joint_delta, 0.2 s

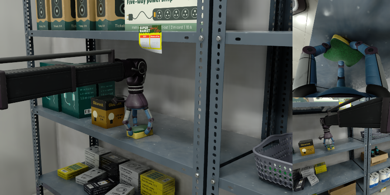R joints -55 210 210 -3 -90 11, 547 699 22, 4 -3 -100, 71 70 0, 52, tips 0 -34 148, 28 17 148, -31 18 148. Torso joints 693. Camera 630 -589 417, -4 98 -20, 100 4 0

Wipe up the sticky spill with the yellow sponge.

R497501501502500502485t500505499i494496499m508496499
